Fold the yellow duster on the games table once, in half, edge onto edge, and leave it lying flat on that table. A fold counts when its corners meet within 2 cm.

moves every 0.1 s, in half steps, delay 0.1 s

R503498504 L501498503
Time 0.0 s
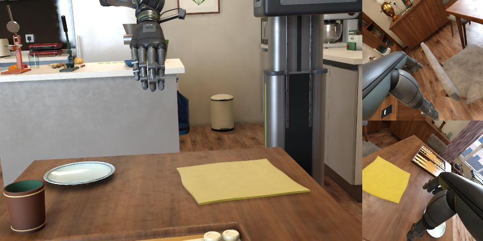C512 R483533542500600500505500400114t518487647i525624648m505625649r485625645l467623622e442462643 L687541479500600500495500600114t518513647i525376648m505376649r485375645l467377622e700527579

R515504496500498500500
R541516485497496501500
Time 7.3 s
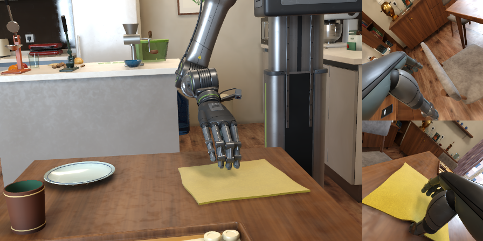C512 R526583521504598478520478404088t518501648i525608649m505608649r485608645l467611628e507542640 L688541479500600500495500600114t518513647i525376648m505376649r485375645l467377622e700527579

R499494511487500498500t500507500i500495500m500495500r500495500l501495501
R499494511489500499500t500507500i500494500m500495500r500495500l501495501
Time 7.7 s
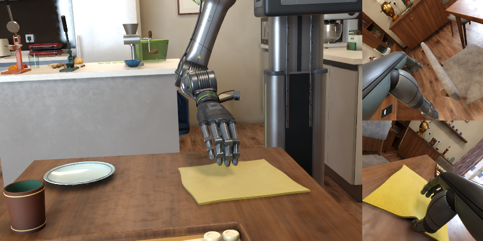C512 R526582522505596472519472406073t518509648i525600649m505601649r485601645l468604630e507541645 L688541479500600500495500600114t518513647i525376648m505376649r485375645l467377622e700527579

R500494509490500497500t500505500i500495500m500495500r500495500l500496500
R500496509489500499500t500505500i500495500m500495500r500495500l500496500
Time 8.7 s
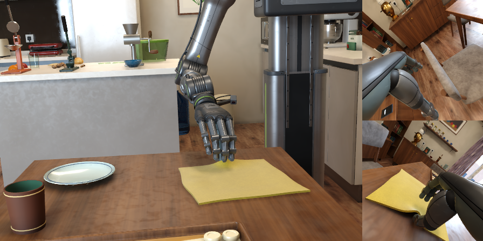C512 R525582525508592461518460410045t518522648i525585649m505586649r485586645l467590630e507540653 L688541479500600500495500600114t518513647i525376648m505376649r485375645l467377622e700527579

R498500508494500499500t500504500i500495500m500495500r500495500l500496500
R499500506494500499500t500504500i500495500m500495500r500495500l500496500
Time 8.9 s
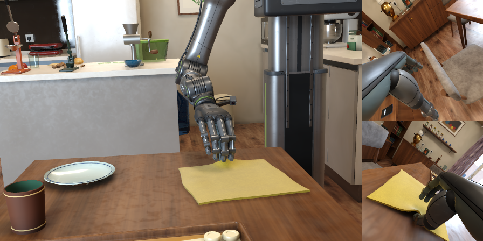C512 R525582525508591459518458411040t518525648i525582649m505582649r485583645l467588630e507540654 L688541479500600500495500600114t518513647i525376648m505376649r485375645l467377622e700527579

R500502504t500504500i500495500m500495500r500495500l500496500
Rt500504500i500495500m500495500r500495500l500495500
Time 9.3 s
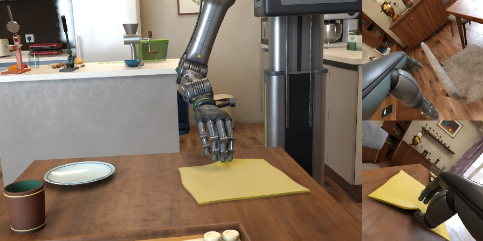C512 R525582526508590457518456412029t518529648i525576649m505576649r485576645l467582630e508540656 L688541479500600500495500600114t518513647i525376648m505376649r485375645l467377622e700527579

R503500499t500504500i500495500m500495500r500495500l500495500
R500500500t500504500i500495500m500495500r500495500l500494500
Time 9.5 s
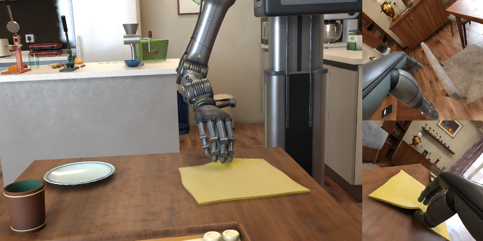C512 R525582526508590457518456412023t518531648i525573649m505573649r485573645l467579630e508540655 L688541479500600500495500600114t518513647i525376648m505376649r485375645l467377622e700527579

R500500500t500504500i500495500m500495500r500495500l500494500
R499500502t500504500i500495500m500495500r500495500l500494500
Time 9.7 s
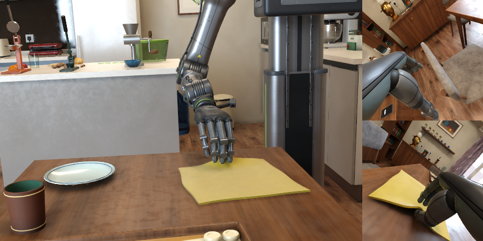C512 R525583525508590457518456412018t518534648i525570649m505570649r485570645l467576630e508540655 L688541479500600500495500600114t518513647i525376648m505376649r485375645l467377622e700527579

R501500503t500504500i500495500m500495500r500495500l500494500
R500500504t500504500i500494500m500495500r500495500l500494500
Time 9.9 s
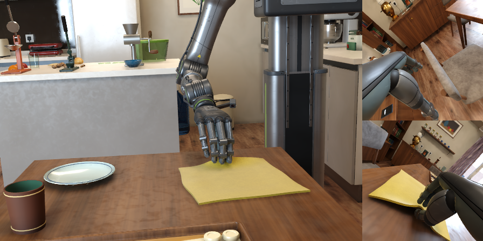C512 R525583525508590457518456412013t518536648i525567649m505567649r485567645l467572630e508540655 L688541479500600500495500600114t518513647i525376648m505376649r485375645l467377622e700527579

Rt499505500i500494500m500495500r500495500l500494500
R500500504t499505500i500494499m500495500r500495500l500494500
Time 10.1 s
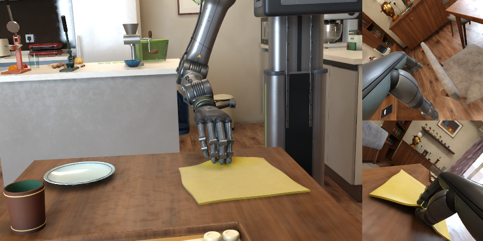C512 R525583526508590457518456412007t518538648i525563650m505564649r485564645l467568630e508540655 L688541479500600500495500600114t518513647i525376648m505376649r485375645l467377622e700527579

R500500504t500505500i500494499m500495500r500495500l501494500
R500500504t500506500m500495500r500496500l501495500
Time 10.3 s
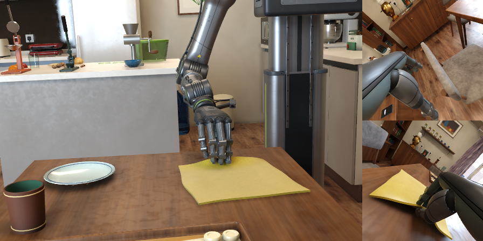C512 R525583526508590457518456412002t518540648i525561650m505561649r485561645l467564630e508540656 L688541479500600500495500600114t518513647i525376648m505376649r485375645l467377622e700527579

R500500504t500507500
Rt500503499i500498499m500499499
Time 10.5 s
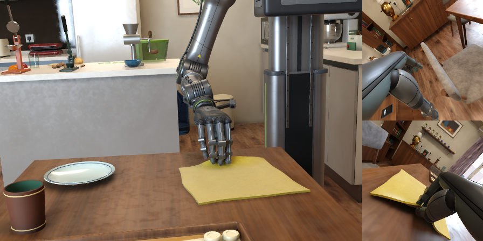C512 R525583526508590457518456412001t518541649i525561650m505559650r485558645l467561630e508540656 L688541479500600500495500600114t518513647i525376648m505376649r485375645l467377622e700527579

R501498503t501516495i499490497m500495497
R502494501502500501500t503529489i498483493m500491495
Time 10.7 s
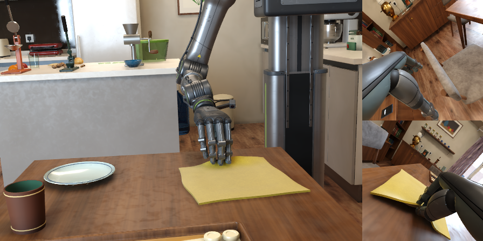C512 R525583526508590457518456412000t518542649i525562650m505559650r485558645l468560630e508540656 L688541479500600500495500600114t518513647i525376648m505376649r485375645l467377622e700527579

R502488501504500500500t504538483i498478490m501489494
R503480499508500502500
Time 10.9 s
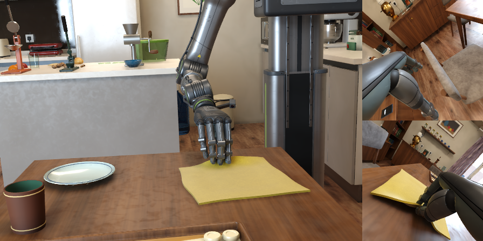C512 R525583526508590457518457412000t518543649i524561650m504557649r485558645l468560630e508540656 L688541479500600500495500600114t518513647i525376648m505376649r485375645l467377622e700527579

R501476498510500503500
R500482500508500502500
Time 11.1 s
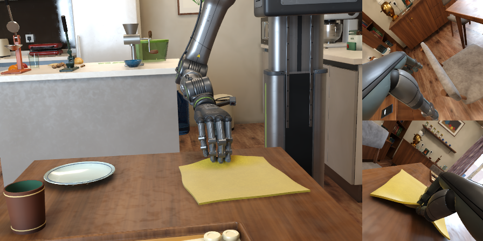C512 R525582526508591460518459411000t517544648i523562650m505557649r485558645l468560630e507540655 L688541479500600500495500600114t518513647i525376648m505376649r485375645l467377622e700527579

hold
R501496503
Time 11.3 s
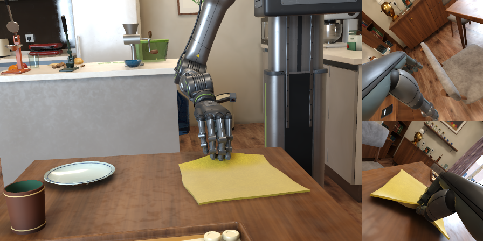C512 R525580526507592462519461410000t517544648i523562650m506557649r485558645l468560630e506540654 L688541479500600500495500600114t518513647i525376648m505376649r485375645l467377622e700527579

hold
hold
hold
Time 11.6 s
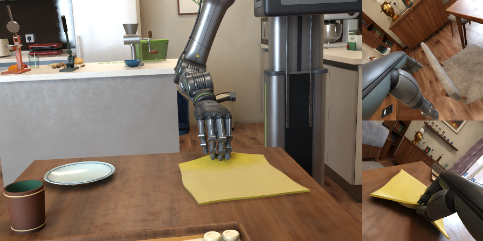C512 R525580526507592462519461410000t517544648i523562650m506557649r485558645l468560630e506540654 L688541479500600500495500600114t518513647i525376648m505376649r485375645l467377622e700527579

R501494498506504501500
R504488493515508501500
R507480481525512504500
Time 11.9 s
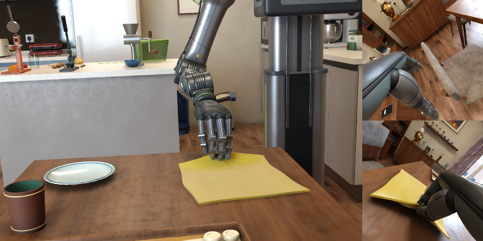C512 R525580526507593463518462409000t517544648i523562650m506557649r485558645l468560630e506540654 L688541479500600500495500600114t518513647i525376648m505376649r485375645l467377622e700527579

R509476469531514505500
R509474455538512506500
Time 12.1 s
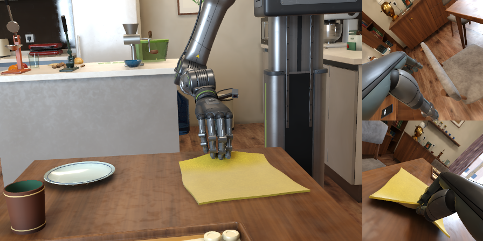C512 R525579525506595469516468407000t517544648i523562650m506557649r485558645l468560630e507541650 L688541479500600500495500600114t518513647i525376648m505376649r485375645l467377622e700527579

R513472444541510507500
R514474429542506506500
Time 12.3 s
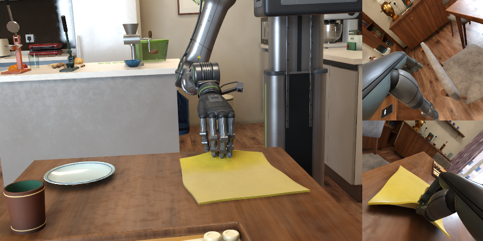C512 R526577522503598478512478403000t517544648i523562650m506557649r485558645l468560630e507542642 L688541479500600500495500600114t518513647i525376648m505376649r485375645l467377622e700527579

R518474415542502506500t505536484
R521474405536500505500
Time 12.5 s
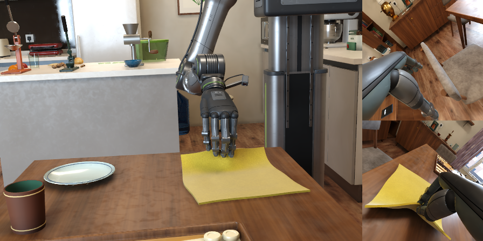C512 R527575517501600490510490401000t517544648i523562650m506557649r485558645l468560630e508542630 L688541479500600500495500600114t518513647i525376648m505376649r485375645l467377622e700527579

R525470398529500504500
R524470395519500503500
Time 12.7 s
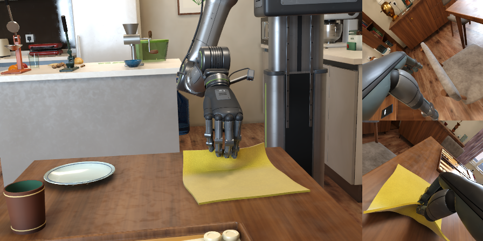C512 R528574510500600502510502401000t517544648i523562650m506557649r485558645l468560630e510540615 L688541479500600500495500600114t518513647i525376648m505376649r485375645l467377622e700527579

R524470395513500502500
R523480397510500503500
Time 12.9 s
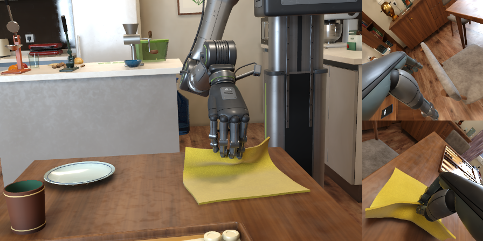C512 R530572501499600509510509401000t517544648i523561650m506557649r485558645l468560630e512538602 L688541479500600500495500600114t518513647i525376648m505376649r485375645l467377622e700527579

R523492397510500503500
R520512403510500503500
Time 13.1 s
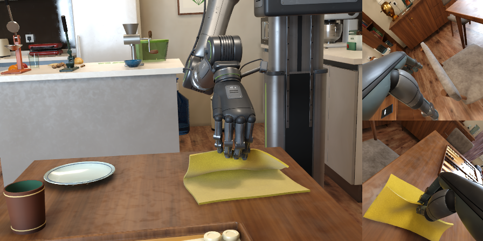C512 R532570492499599513510513401000t517544648i523561650m506557649r485558645l468560630e515534592 L688541479500600500495500600114t518513647i525376648m505376649r485375645l467377622e700527579

R519530413510500503500
R513544435506500501500
